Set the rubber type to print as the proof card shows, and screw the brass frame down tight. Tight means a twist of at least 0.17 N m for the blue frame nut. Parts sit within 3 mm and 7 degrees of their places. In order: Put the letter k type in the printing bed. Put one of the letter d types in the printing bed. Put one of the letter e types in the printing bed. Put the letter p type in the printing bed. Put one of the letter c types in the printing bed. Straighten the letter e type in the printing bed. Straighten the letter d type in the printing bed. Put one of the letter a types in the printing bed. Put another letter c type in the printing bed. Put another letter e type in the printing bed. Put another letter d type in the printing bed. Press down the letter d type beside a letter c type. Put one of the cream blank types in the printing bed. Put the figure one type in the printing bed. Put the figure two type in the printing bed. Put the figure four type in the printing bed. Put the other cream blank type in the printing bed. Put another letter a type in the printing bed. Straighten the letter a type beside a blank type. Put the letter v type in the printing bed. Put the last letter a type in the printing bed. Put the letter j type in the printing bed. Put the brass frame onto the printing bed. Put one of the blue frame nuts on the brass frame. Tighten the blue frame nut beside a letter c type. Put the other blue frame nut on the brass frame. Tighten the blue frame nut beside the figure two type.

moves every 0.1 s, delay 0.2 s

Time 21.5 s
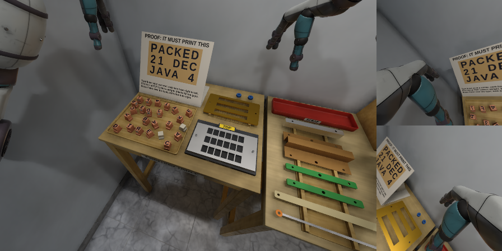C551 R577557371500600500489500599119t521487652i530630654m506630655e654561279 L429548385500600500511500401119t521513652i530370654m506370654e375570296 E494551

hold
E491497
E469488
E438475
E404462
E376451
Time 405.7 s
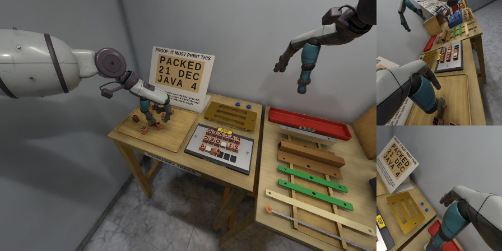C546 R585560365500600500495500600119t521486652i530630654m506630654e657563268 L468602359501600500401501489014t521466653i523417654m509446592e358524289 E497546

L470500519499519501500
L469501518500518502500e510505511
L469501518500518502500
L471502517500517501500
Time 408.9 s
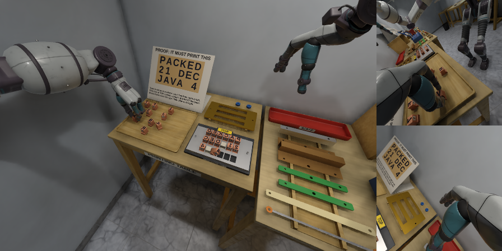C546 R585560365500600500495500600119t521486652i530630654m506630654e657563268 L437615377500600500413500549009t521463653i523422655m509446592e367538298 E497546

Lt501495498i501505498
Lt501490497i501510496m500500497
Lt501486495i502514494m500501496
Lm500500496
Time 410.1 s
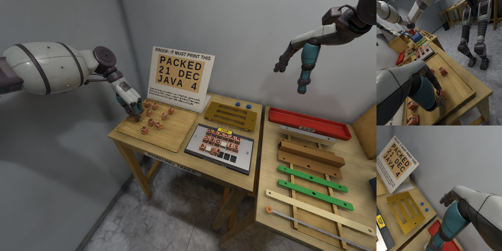C546 R585560365500600500495500600119t521486652i530630654m506630654e657563268 L437615377500600500413500549004t521460653i524425655m509446583e367538298 E497546

Lt500501500m500500501
Lt500501500i500499500
Lt500503500i500497500
Lt500506500i499493500m500500502
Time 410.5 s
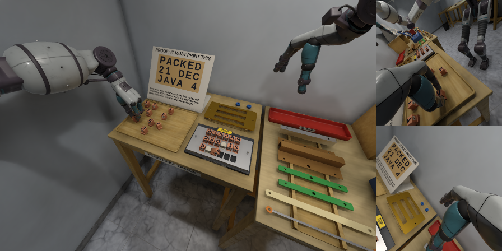C546 R585560365500600500495500600119t521486652i530630654m506630654e657563268 L437615377500600500413500549007t521462653i524424655m509446585e367538298 E497546

Lt501504500m500500503
Li499497500m500500505
Lm500500503
Lm499500503
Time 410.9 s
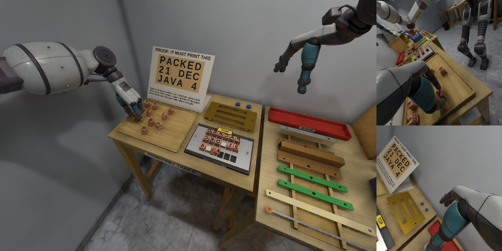C546 R585560365500600500495500600119t521486652i530630654m506630654e657563268 L437615377500600500413500549015t521467653i523417655m509446588e367538298 E497546

Lm499499502
Lm500499502
hold
Lm500500501
L500498500
L500495500
L500491500
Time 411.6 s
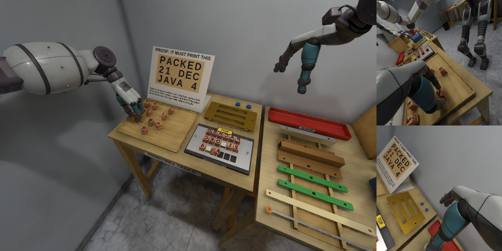C546 R585560365500600500495500600119t521486652i530630654m506630654e657563268 L437615377500600500413500549016t522467653i523417655m509446592e367538298 E497546

L500488500
L500484501
L500483501e498491497
L502483500500499499500
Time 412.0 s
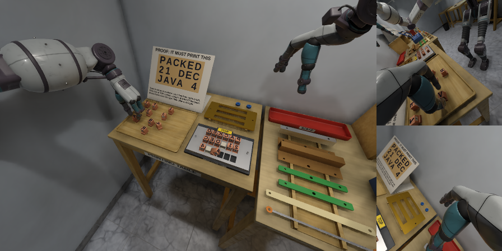C546 R585560365500600500495500600119t521486652i530630654m506630654e657563268 L437611377500600500413500549016t522467653i523417655m509446593e367536298 E497546

L505484498500497499500
L509488495500495500500
L512492493500494500500
L518496490500491500500e493495493
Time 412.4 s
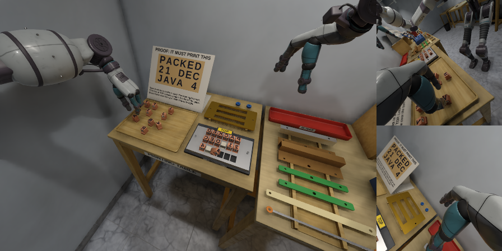C546 R585560365500600500495500600119t521486652i530630654m506630654e657563268 L438604376500600500412500547016t522467653i523417655m509446593e366533297 E497546

L522499488500489500500
L525500485500487500500e491494490
L525499485500486499500
L526500485501485499500
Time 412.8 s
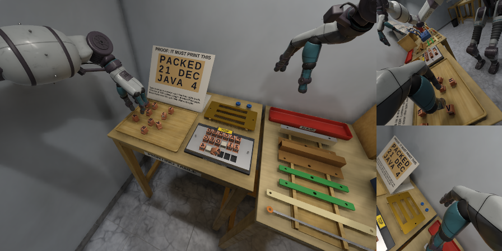C546 R585559365500600500495500600119t521486652i530630654m506630654e657563269 L446601372499600500407499536016t522467653i523417655m509446593e363531295 E497546

L527502484500485499500e492495491
L528501485500485499500
L528501486500485499500
L528501486501485500500e498489497
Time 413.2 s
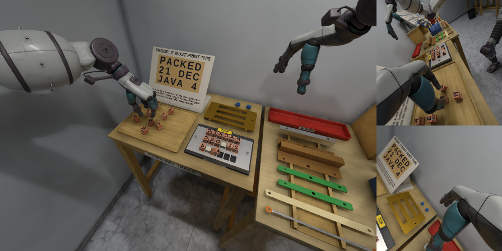C546 R585561365500600500495500600119t521486652i530630654m506630654e657564268 L457603366499600500401499515016t522467653i523417655m509446593e360529291 E497546

L528499486501485500500
L529500484502486502500e504480501
L529499484503486503500
L529500483503485504500e514466506
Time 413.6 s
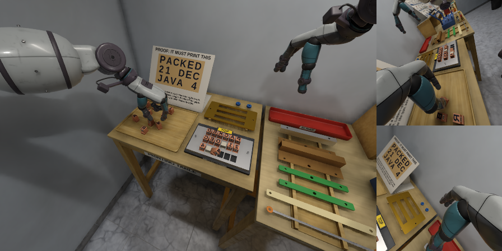C546 R585560365500600500495500600119t521486652i530630654m506630654e657563269 L468602360498600500400498493016t522467653i523417655m509446593e360524290 E497546

L529502482504485505500
L529500484505486507500e524465512
L530499485506486508500e525479516
L530501484506485508500
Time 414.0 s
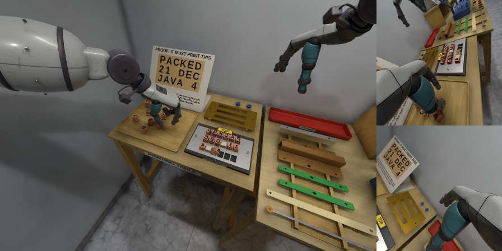C546 R585560365500600500495500600119t521486652i530630654m506630654e657563269 L480602353492600503404493472016t522467653i523417655m509446593e366510293 E497546

L529502484507485508500
L529500484508486509500
L530499483509486509500
L531499484510486509500
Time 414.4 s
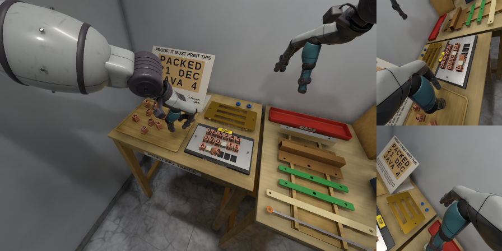C546 R585560365500600500495500600119t521486652i530630654m506630654e657563269 L492602347479597508414485451016t522467653i523417655m509446593e379502301 E497546

L530500484510486509500
L530501485510487509500e565487524
L530501485511487509500
L530502484512487509500e571498521
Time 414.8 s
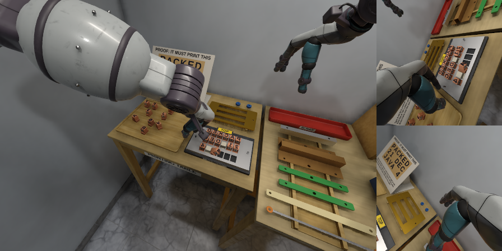C546 R585560365500600500495500600119t521486652i530630654m506630654e657563269 L504602340465592515428483433016t522467653i523417655m509446593e399497311 E497546

L530502483512487508500e566515521
L529502483511487507500
L528502484511488507500
L528502485511489506500
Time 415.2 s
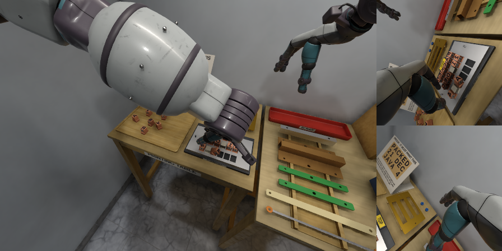C546 R585560365500600500495500600119t521486652i530630654m506630654e656563269 L516602334451585521444488418016t522467653i523417655m509446593e427497320 E497546

L526503485510490505500e557519506
L521507488509492505500e542532508
L516511492507494504500e530537508
L510512495505496503500e520533506
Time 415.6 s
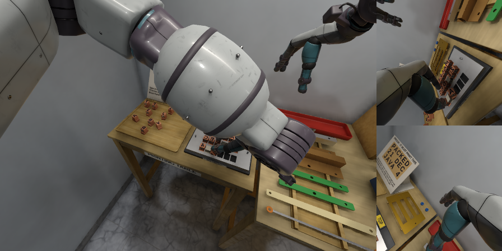C546 R585560365500600500495500600119t521486652i530630654m506630654e656563269 L527603328442577525459498409016t522467653i523417655m509446593e453502324 E497546

L506509496503498502500e511524504
L502507497e504520503
L500504499e499515503
hold
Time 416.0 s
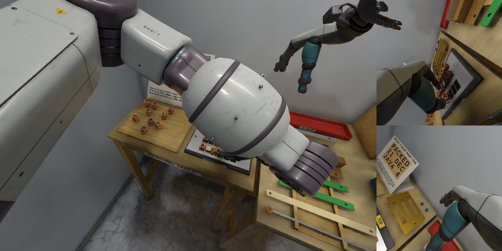C546 R585560365500600500495500600119t521486652i530630654m506630654e657563269 L532606325437573527465504407016t522467653i523417655m509446593e462515326 E497546

L500502500
hold
hold
Lt500499500i501503500
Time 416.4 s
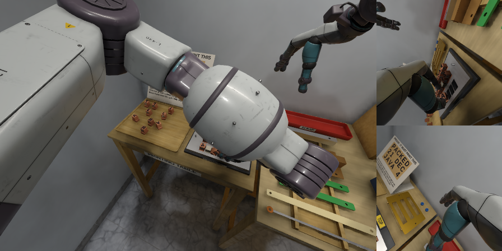C546 R585559365500600500495500600119t521486652i530630654m506630654e657563269 L532607325437573527465504407016t522467653i523417655m509446593e462519327 E497546

Re499500500 L498500500500499500500i500502500e497508502
L497501501t500495500i501506499m500500499e493514503
Re500499499 L496504501500500500500t500499500i500501500m500500501e493515503
L496505502i500501500m500500501e493514502
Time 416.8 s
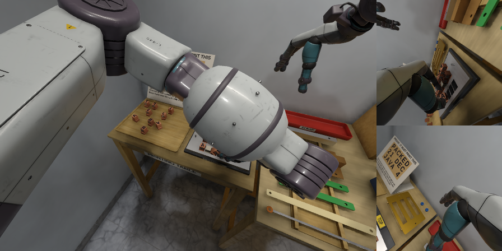C546 R585560365500600500495500600119t521486652i530630654m506630654e657564269 L532608325437573527465504406014t522467653i523419655m508446593e461520327 E497546

L496503502t499500500i500498500e492511502
L496506500t500499500
L496504501e494511501
L496504502e493513501
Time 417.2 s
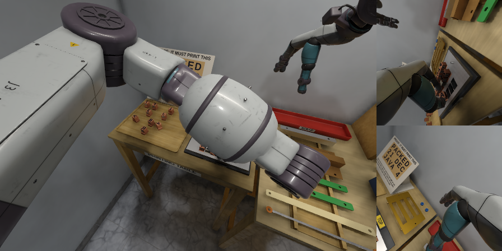C546 R585560365500600500495500600119t521486652i530630654m506630654e657564269 L530610326437573527465504406012t522465653i524421655m509446593e458526328 E497546

L496505502e493514501
L497505501
L498504502
L498503501
